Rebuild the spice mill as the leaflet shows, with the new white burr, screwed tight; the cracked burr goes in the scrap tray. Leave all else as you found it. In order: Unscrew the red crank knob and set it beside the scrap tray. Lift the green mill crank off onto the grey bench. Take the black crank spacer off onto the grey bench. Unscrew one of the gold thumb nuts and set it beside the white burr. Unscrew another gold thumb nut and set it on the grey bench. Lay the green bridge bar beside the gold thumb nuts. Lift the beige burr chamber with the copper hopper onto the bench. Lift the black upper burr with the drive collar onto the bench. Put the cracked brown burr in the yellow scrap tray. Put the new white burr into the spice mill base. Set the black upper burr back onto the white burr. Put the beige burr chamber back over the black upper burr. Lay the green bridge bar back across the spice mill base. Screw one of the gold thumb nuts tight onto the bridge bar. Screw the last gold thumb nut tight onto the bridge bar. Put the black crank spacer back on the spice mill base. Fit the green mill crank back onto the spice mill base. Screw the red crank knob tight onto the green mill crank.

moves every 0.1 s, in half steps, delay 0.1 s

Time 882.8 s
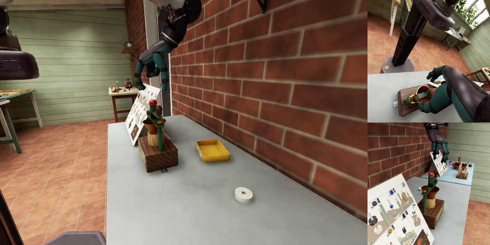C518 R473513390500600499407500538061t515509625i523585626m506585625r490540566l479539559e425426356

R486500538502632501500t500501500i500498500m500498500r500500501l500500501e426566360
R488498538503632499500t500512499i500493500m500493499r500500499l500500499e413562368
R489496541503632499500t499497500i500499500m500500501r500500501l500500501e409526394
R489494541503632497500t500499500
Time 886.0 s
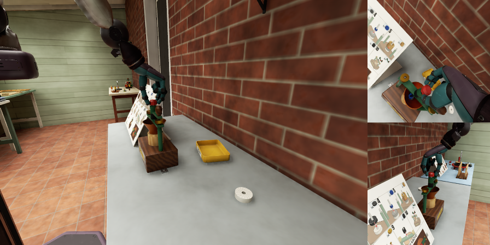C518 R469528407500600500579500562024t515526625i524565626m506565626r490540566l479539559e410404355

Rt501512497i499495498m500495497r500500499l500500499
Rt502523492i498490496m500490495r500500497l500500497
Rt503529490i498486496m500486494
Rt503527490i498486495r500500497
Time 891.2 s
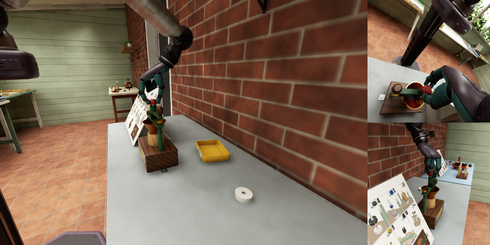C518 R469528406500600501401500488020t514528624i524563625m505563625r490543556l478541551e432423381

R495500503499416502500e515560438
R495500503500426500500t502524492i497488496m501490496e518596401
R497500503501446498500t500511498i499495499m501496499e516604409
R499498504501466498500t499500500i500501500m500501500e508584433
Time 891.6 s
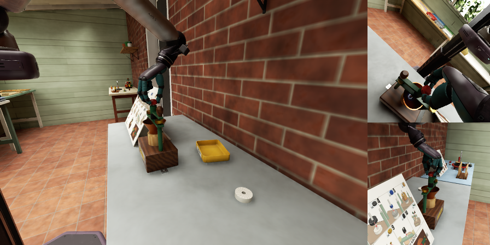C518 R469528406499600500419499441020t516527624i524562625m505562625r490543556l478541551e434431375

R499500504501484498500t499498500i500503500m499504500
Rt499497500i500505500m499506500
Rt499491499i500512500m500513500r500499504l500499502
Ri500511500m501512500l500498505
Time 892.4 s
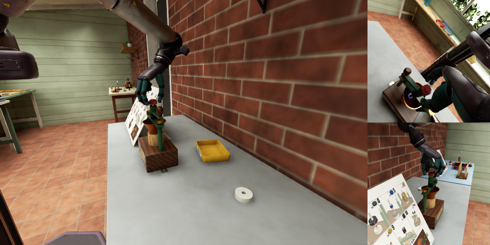C518 R469528407500600500426500433044t514517624i524576625m506576625r490541563l478539556e435441367

R496498499500600500500r500500502l501500502
R498498499500626500500r500499503e487528448
R498498499500636500500r500499501l501500502
R498498499500638500500r500499501
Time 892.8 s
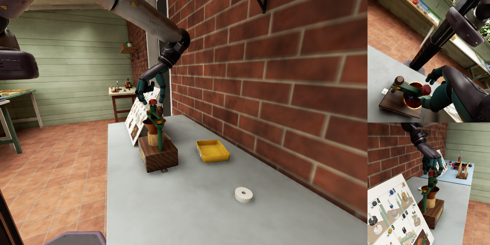C518 R469528407501600500402500481044t515517625i523576625m506576625r490541566l479539558e434445362

R498498499502640501500
R497496501502640501500e444494397
R498496499502640501500
R498496499503640499500
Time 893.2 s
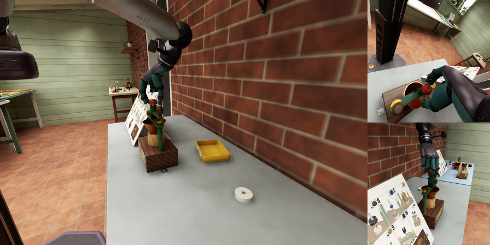C518 R469528407500600499418501557044t515518625i523576625m506576625r490540566l479539559e428445348

R498498499503640499500
R496498501503642499500
R496498501503642499500
R496498501503640499500
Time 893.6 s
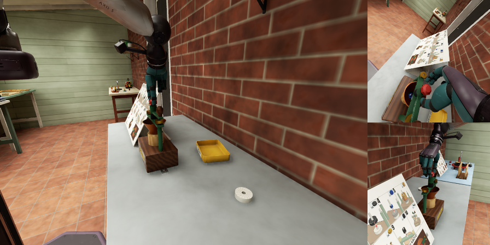C518 R469528407500600499485501599044t515518625i523576625m506576625r490540566l479539559e416438334

R496498501501638498500
R495500503501636498500
R496498501501632498500
R498496499501624496500
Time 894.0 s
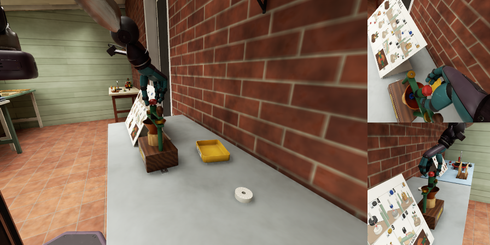C518 R468528407498600499560502580044t515518625i523576625m506576625r490540566l479539559e409417338

R499494496499614496500
R502492494497608495500
R502492494497602497500
R502492494497600497500e482470712
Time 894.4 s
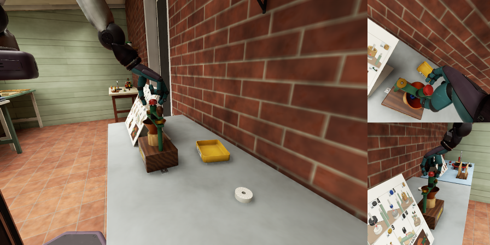C518 R468529407498600501596501527044t515518625i523576625m506576625r490540566l479539559e412398372

R499492496497586497500e476488683
R497494497497566497500e473498647
R497494497496548499500
R499496497496540499500
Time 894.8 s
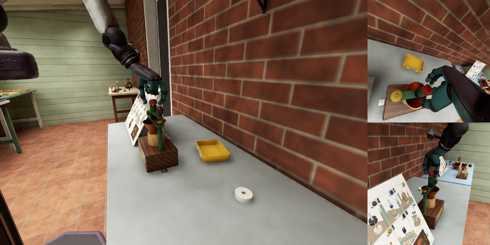C518 R468528407500600501598500480044t515518625i523576625m506576625r490540566l479539559e409394402

R498498499498536499500e476514597
R496500499497536501500
R498498499498534499500
R502496501499536497500e469526591
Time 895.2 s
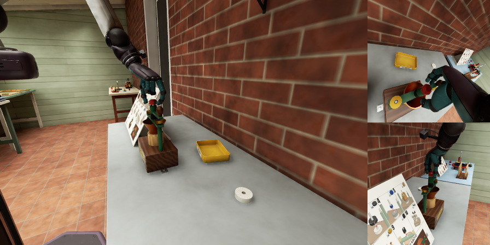C518 R468528407499600500592501460044t515518625i523576625m506576625r490540566l479539559e405396419

R502496501499546497500e494510525
R501498498501562498500
R495502494501576503500
R495502496501590503500
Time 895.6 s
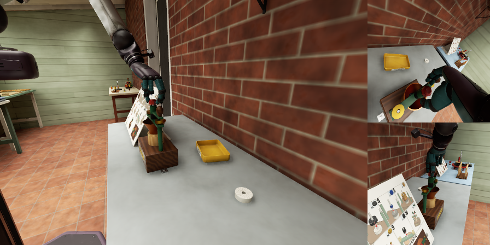C518 R469527407502600500577498436044t515518625i523576625m506576625r490540566l479539559e402399427

R496500499501608503500
R496500501501624503500
R493502502501634503500
R493502502501638503500e577558449
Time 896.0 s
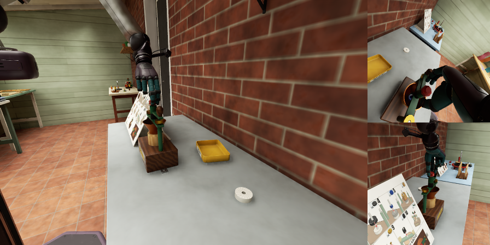C518 R469527407501600500525499403044t515518625i523576625m506576625r490540566l479539559e409402422

R496502501502640501500e589564410
R499500497500640500500e591568377
R499498496500642500500e583574362
R499498496500642500500e569578352
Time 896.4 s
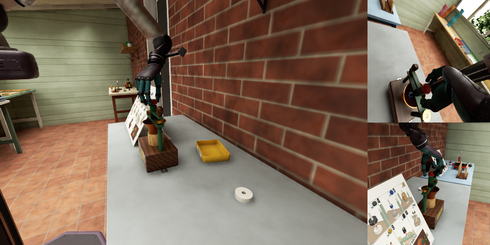C518 R469528408500600500448500415044t515518625i523576625m506576625r490540566l479539559e422411411

R500498494500642500500e551576342
R500498494500640500500e534574337
R500498494500640500500e515568333
R499498496500642500500e494564324
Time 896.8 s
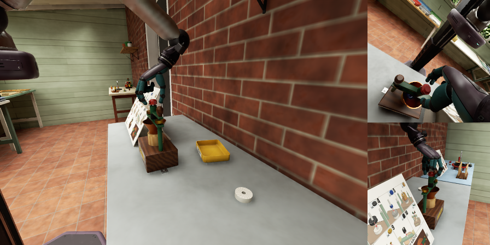C518 R469528407500600500402500478044t515518625i523576625m506576625r490540566l479539559e432423386

R499498496500642500500e473560320
R499498496500642500500e452560317
R499496496500642500500e436562323
R499496497501642498500e419562330
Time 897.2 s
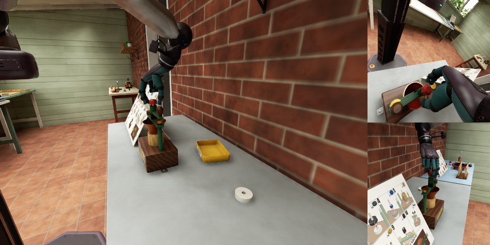C518 R469528407500600499416500555044t515518625i523576625m506576625r490540566l479539559e429433358

R498496499501642498500e406556345
R498496499503642499500e405522376
R499496502503642497500
R499496502503642497500
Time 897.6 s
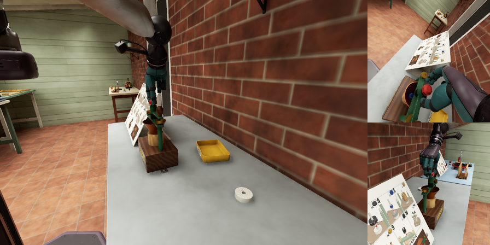C518 R468528406499600499482501598044t515518625i523576625m506576625r490540566l479539559e416442332

R497498503501642498500
R495500503501636498500
R495500503501622498500
R498496499501610496500
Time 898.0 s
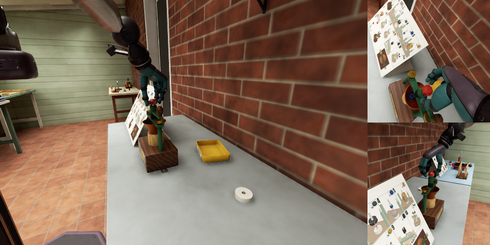C518 R468528407498600499557502582044t515518625i523576625m506576625r490540566l479539559e408421335

R502492494502588494500t500513500i500488500m500488500
R504488493500558494500
R502490492499532496500t500512500i500488500m500488500
Rt500502499i500500499m500500499
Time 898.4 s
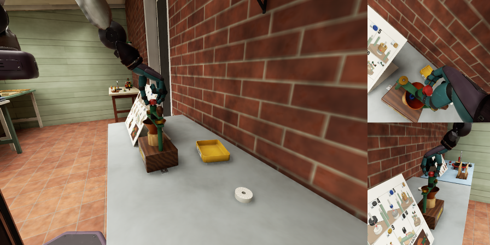C518 R468528407499600500588500548025t515526625i523566625m506567626r490540566l479539559e411400365

Rt501509497i500499499m500498498r500501498l500500499
Rt501516495i499495498m500495497r500500497l500500497
Rt501519494i499492498m500492497
Rr500500497
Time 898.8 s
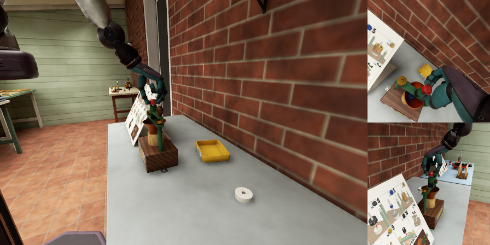C518 R468528407500600500590500544023t516528624i524565625m506566625r490540564l479539558e411398369

R500496500500494500500t501519494i499491498m500491497r500500497l501501498
R497498501500468500500l501501498
R497498501500440500500r500500497l501501498
R497498501500414500500t501520494l500500498
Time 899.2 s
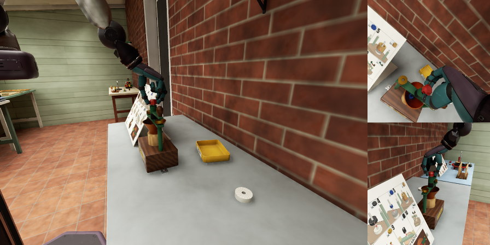C518 R468528407500600500585501552022t515528624i524564625m506565625r490540561l479540555e411399366

R498498499500396500500e474674280
R501496498503384499500r500501497l500500498
R501496498503374499500
R501496498504366499500
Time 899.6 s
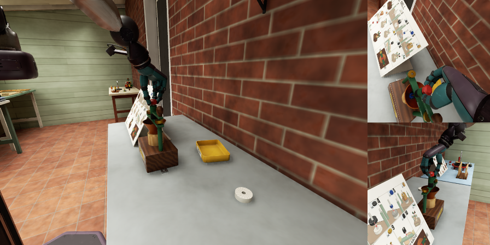C518 R468528407500600499542502591022t515528624i524563625m506565625r490540558l479540553e408422333

R500496500502362501500r499501499l500501499
R499498502502360501500
R497498503502358501500
R497498503501358503500t500519494i498491497r500502499
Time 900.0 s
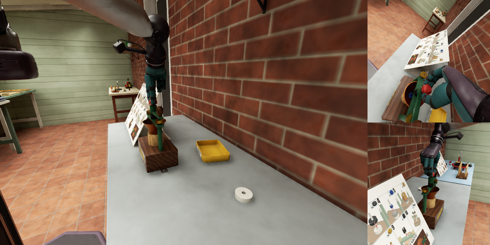C518 R469528406501600499466501594022t516528624i524565625m506565625r490541557l478541552e414447329

R497498503499358502500
R497498503499358502500
R497496503497358501500
R497496503497358501500
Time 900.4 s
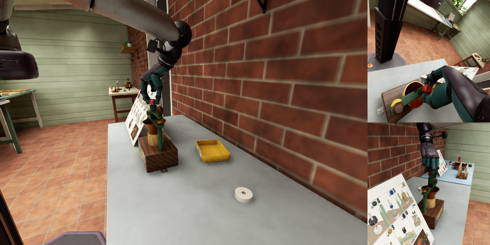C518 R469528406501600501408501540022t516528624i524565625m506565625r490543556l478541551e427452345

R494498505497358501500e538448606
R495498503497360501500e526430598
R495498503497360501500e514414590
R495498503497360501500
